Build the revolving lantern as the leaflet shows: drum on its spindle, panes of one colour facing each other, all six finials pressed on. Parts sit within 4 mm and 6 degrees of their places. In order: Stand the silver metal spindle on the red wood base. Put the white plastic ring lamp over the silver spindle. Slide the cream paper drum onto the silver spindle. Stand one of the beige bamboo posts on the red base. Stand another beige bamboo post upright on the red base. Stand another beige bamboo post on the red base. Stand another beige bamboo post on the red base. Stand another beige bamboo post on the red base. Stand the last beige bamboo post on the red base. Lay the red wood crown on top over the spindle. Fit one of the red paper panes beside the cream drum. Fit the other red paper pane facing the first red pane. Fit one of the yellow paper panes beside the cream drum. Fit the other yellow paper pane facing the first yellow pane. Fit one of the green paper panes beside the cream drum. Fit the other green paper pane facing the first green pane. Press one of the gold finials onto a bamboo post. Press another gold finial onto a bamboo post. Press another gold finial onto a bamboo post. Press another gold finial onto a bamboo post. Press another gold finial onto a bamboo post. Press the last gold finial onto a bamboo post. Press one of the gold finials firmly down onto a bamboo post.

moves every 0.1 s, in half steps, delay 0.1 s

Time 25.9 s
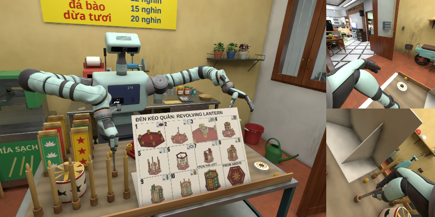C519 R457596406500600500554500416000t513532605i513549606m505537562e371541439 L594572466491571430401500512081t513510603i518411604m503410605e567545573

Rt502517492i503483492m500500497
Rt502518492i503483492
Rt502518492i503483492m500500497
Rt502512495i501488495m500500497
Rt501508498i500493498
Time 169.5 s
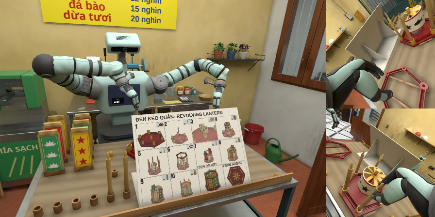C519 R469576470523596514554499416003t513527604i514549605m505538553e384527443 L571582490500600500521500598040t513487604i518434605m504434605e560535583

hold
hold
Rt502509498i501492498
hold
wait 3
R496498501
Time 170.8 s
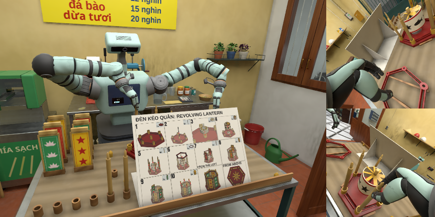C519 R469576470524596511554496416003t514528604i513550606m505538553e384526443 L571582490500600500521500598040t513487604i518434605m504434605e560535583

R497498502499500498500
hold
Rt500507497i501491497
R498496501
hold
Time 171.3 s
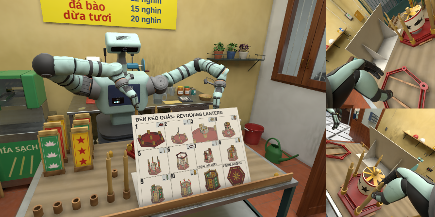C519 R469577471525596510554495416003t514528604i513550606m505538553e384526443 L571582490500600500521500598040t513487604i518434605m504434605e560535583

R497496500
R498498497
R499500498
R497502500
R498502501
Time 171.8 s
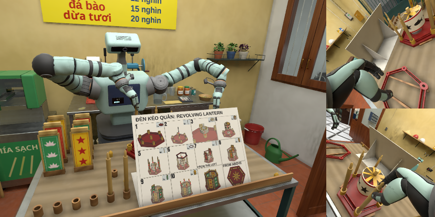C519 R470577470525596510554495416003t514528604i513549605m505538553e384527443 L571582490500600500521500598040t513487604i518434605m504434605e560535583

R497502502
R495502503
R497498502
hold
hold
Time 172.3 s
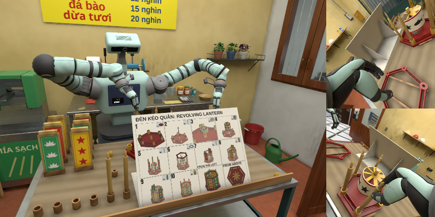C519 R470577470525596510554495416003t514528604i513549605m505538553e385527443 L571582490500600500521500598040t513487604i518434605m504434605e560535583

Rt499508498
hold
hold
R497496502
hold
R497494502
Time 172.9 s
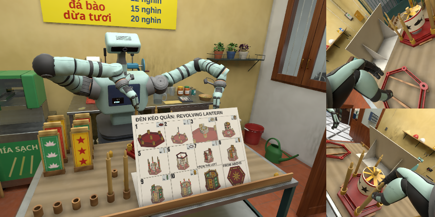C519 R470577470525596510554495416003t513528604i513549605m505538553e385527443 L571582490500600500521500598040t513487604i518434605m504434605e560535583

R497492502496500498500
R495494503494500495500
hold
hold
hold
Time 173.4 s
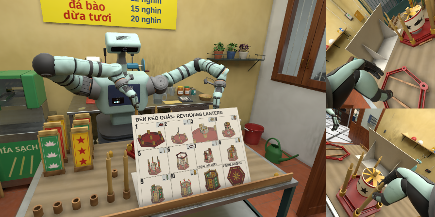C519 R469577470527596508554492416003t513528604i513549605m505538553e384526443 L571582490500600500521500598040t513487604i518434605m504434605e560535583

hold
R497498502
R496500505
R496502505
R497502502
R497504500
R497504500
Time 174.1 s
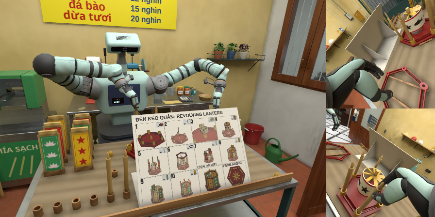C519 R469578471527596508554492416003t513528604i513549605m505538553e385526443 L571582490500600500521500598040t513487604i518434605m504434605e560535583

R497502500
R498502501
R497504502
R496504501
R496504501
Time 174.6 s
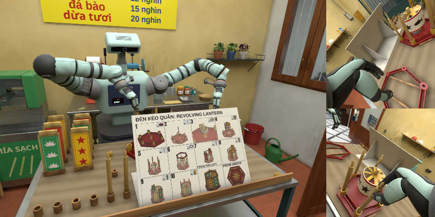C519 R469579471527596508554492416003t513528604i513549605m505538553e385527443 L571582490500600500521500598040t513487604i518434605m504434605e560535583

R496504501
R497504500
R498506501
R497506502
R497506502
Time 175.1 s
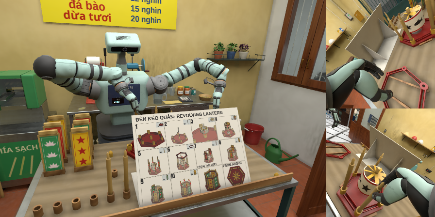C519 R469582471527596508554492416003t513528604i513549605m505538553e386528442 L571582490500600500521500598040t513487604i518434605m504434605e560535583

R498506501
R497506500
R497508500
R498508501
R498508501
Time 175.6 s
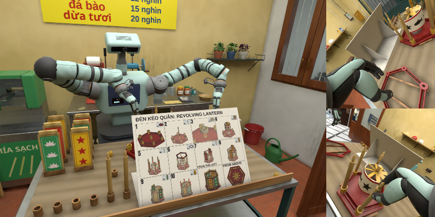C519 R469584470527596508554492416003t513528604i513549605m505538553e387530441 L571582490500600500521500598040t513487604i518434605m504434605e560535583

R497498502
hold
Ri501491497
hold
hold
hold
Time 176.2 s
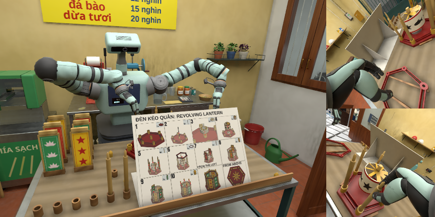C519 R469584470527596508554492416002t513529604i513548605m505538553e387530441 L571582490500600500521500598040t513487604i518434605m504434605e560535583

hold
Rt500504499i500496499
Rt500499500i500501500
hold
Rt500498500i500501500
Rt500498500i500502500
Rt500497500i499503500
Rt500491500i499510500m500500503
Rt500493500m500500504
Ri500508500m500499506
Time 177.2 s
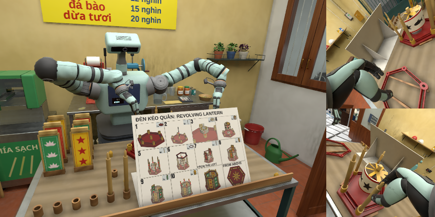C519 R469584470527596508554492416014t512520604i513557605m505538555e387530441 L571582490500600500521500598040t513487604i518434605m504434605e560535583

Rm500499506
hold
Rm500500503
Rt500499501
hold
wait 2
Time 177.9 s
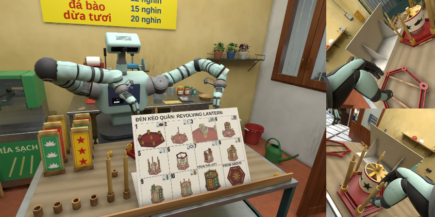C519 R469584470527596508554492416018t512518605i513561605m505537562e387530441 L571582490500600500521500598040t513487604i518434605m504434605e560535583

R497484500
R497468500
R497454502
R494444502
R491436494
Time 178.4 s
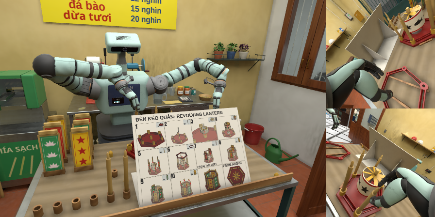C519 R469575470527596508554492416018t512518605i513561605m505537562e384525444 L571582490500600500521500598040t513487604i518434605m504434605e560535583

R484432482
R477446465502502499500
R470466448505504497500
R464482432506504498500
R458492424506504498500
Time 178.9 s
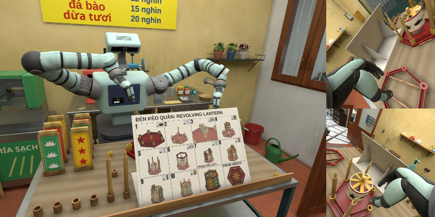C519 R462563456529595511552494415018t512518605i513561605m505537562e369526446 L571582490500600500521500598040t513487604i518434605m504434605e560535583

R456494424505504497500
R454494425505504497500
R454494425505504497500
R457494425506504498500
R461496425506506498500
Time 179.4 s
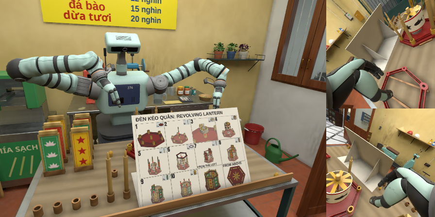C519 R451562434532593516548499413018t512518605i513561605m505537562e352533449 L571581490500600500521500598040t513487604i518434605m504434605e560535583

R466500424503506498500
R474502422502504496500
R486504422502504496500
R497510419502506496500
R505516418502506496500
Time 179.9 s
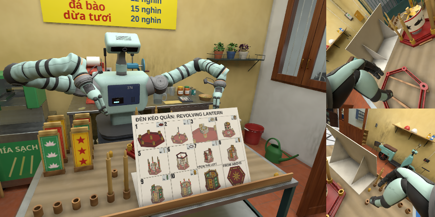C519 R448564414535592518545500411018t512518605i513561605m505537562e351538448 L571581490500600500521500598040t513487604i518434605m504434605e560535583

R510518417501504494500
R511520416499504496500
R512516413499506496500
R512514413501506494500
R509516415501506494500
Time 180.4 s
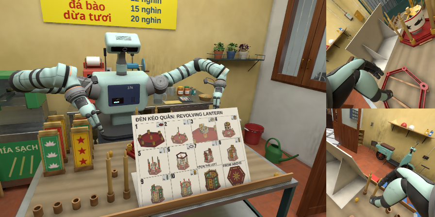C519 R451569389539590519542501409018t512518605i513561605m505537562e362544441 L571581490500600500521500598040t513487604i518434605m504434605e560534583

R507520419499506496500
R510528434499504496500
R514538451499504496500
R513546476
R510548497
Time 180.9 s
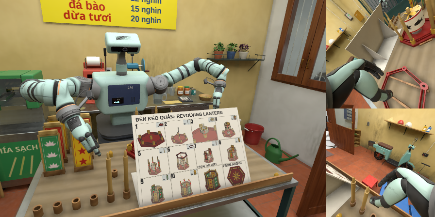C519 R455579373543588519539501408018t512518605i513561605m505537562e372551437 L571582490500600500521500598040t513487604i518434605m504434605e559534583

R506540505
R503528505
R501514504
R500502503
hold
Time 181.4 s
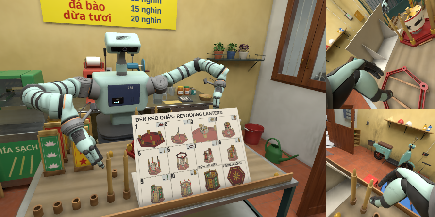C519 R456587374543588518538500408018t512518605i513561605m505537562e372555436 L571581490500600500521500598040t513487604i518434605m504434605e559534583

hold
R501502502
R504510502t501501500i500499500
R506520505
R509526509t500502500
R510528507499500498500i500499500
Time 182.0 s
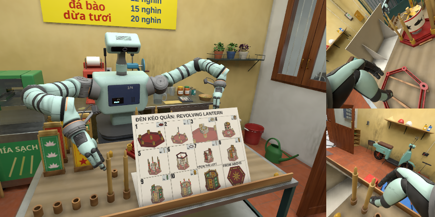C519 R458590374543588518538500408017t513518605i513560605m505537562e373557436 L571582490500600500521500598040t513487604i518434605m504434605e559534583

R510530507
R507524507i500499500
R505512507
R501504504
hold
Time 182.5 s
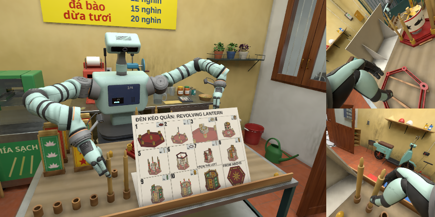C519 R460597375544588518538500408016t512520605i513559605m506537562e374560436 L571582490500600500521500598040t513487604i518434605m504434605e559534583

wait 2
Rt500506500i500494500
Ri500490500
Rt500506500i500495500
Rt500506500i500494500
Rt500503499i500497499
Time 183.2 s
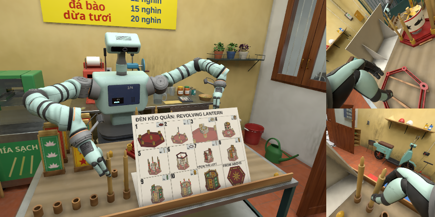C519 R460597375544588518538500408006t513526605i513552606m506537562e374560436 L571582490500600500521500598040t513487604i518434605m504434605e559534583

Rt501507498i501492498m500500499
Rt501510496i502489496m500500497
Rt501510497
Rm500500497
Ri501491497m500500497
hold
Rm500500497
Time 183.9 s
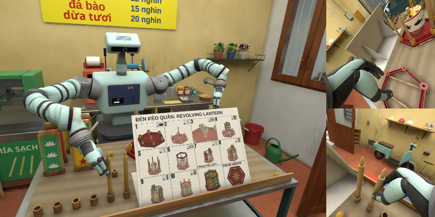C519 R460597375544588518538500408003t513528604i513549605m506537557e374560436 L571581490500600500521500598040t513487604i518434605m504434605e559534583

hold
R497490502
R496478501m500500498
R495464503
R496454505
R494450516500498500500m500501498
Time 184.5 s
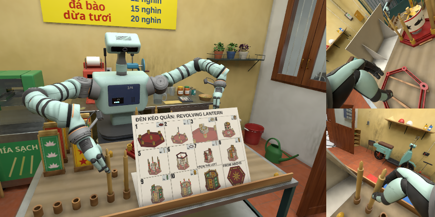C519 R460592375544588518538500408003t513528604i513549605m506537554e373557436 L571582490500600500521500598040t513487604i518434605m504434605e559534583

R491452539497496500500
R487460558497494500500
R486468571499494498500
R490476576498494497500
R495480579497492500500
